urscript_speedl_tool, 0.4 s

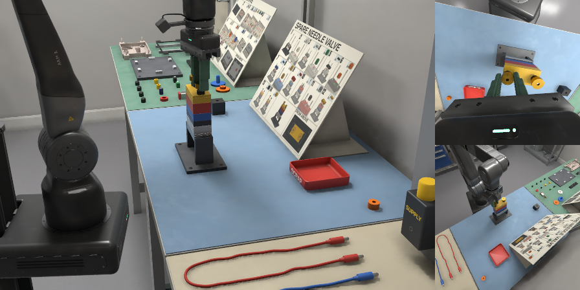R -45 390 1214, -1 100 0, -49 0 87, 26. Base. Camera 598, -1 41 91, 100 1 0

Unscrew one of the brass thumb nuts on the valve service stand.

speedl(in_tool([0.000, 0.000, 0.000, 0.00, -0.01, -0.57]), a=5)
rq_move(206)
set_base([0.000, 0.000, 0.000])
